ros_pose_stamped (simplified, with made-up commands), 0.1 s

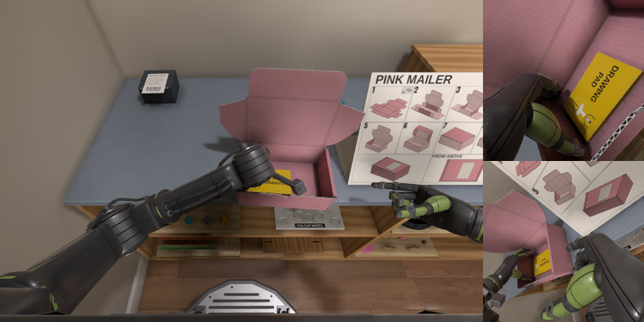R 316 -316 130, 11 99 -12, 83 -16 -53, 72, tips 15 -12 123, 15 106 123, 6 44 75, -10 41 66, -21 39 59. L 444 -31 35, 10 24 -97, -93 37 0, 96, tips 16 9 124, 21 -103 125, 4 -103 126, -12 -103 122, -27 -102 104. Base. Head 0 54. Camera 93 -3 571, 59 0 -81, 0 -100 0
right_pose: {position: {x: 0.3163, y: -0.3156, z: 0.1299}, orientation: {x: -0.676, y: -0.323, z: -0.351, w: 0.561}}
right_gripper: {position: 0.0716}
right_thumb: {thumb_x: 0.0152, thumb_y: -0.0120, thumb_z: 0.1228}
right_index: {index_x: 0.0153, index_y: 0.1056, index_z: 0.1235}
right_middle: {middle_x: 0.0063, middle_y: 0.0435, middle_z: 0.0747}
right_ring: {ring_x: -0.0099, ring_y: 0.0406, ring_z: 0.0655}
right_little: {little_x: -0.0214, little_y: 0.0392, little_z: 0.0593}
left_pose: {position: {x: 0.4437, y: -0.0307, z: 0.0354}, orientation: {x: -0.556, y: 0.821, z: 0.071, w: 0.109}}
left_gripper: {position: 0.0960}
left_thumb: {thumb_x: 0.0162, thumb_y: 0.0090, thumb_z: 0.1237}
left_index: {index_x: 0.0210, index_y: -0.1026, index_z: 0.1253}
left_middle: {middle_x: 0.0038, middle_y: -0.1028, middle_z: 0.1257}
left_ring: {ring_x: -0.0122, ring_y: -0.1031, ring_z: 0.1216}
left_little: {little_x: -0.0275, little_y: -0.1018, little_z: 0.1037}
base: {forward: 0.0000, left: 0.0000, turn_left: 0.000}
head: {pan: -0.002, tilt: 0.940}

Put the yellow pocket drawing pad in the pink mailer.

right_pose: {position: {x: 0.3161, y: -0.3156, z: 0.1300}, orientation: {x: -0.677, y: -0.323, z: -0.351, w: 0.561}}
right_gripper: {position: 0.0717}
right_thumb: {thumb_x: 0.0155, thumb_y: -0.0122, thumb_z: 0.1227}
right_index: {index_x: 0.0156, index_y: 0.1051, index_z: 0.1242}
right_middle: {middle_x: 0.0063, middle_y: 0.0437, middle_z: 0.0755}
right_ring: {ring_x: -0.0100, ring_y: 0.0406, ring_z: 0.0653}
right_little: {little_x: -0.0211, little_y: 0.0393, little_z: 0.0591}
left_pose: {position: {x: 0.4475, y: -0.0025, z: 0.0352}, orientation: {x: -0.558, y: 0.819, z: 0.072, w: 0.109}}
left_thumb: {thumb_x: 0.0153, thumb_y: 0.0098, thumb_z: 0.1245}
left_index: {index_x: 0.0209, index_y: -0.1019, index_z: 0.1255}
left_middle: {middle_x: 0.0038, middle_y: -0.1030, middle_z: 0.1257}
left_ring: {ring_x: -0.0121, ring_y: -0.1033, ring_z: 0.1216}
left_little: {little_x: -0.0275, little_y: -0.1023, little_z: 0.1031}
head: {pan: -0.005, tilt: 0.939}
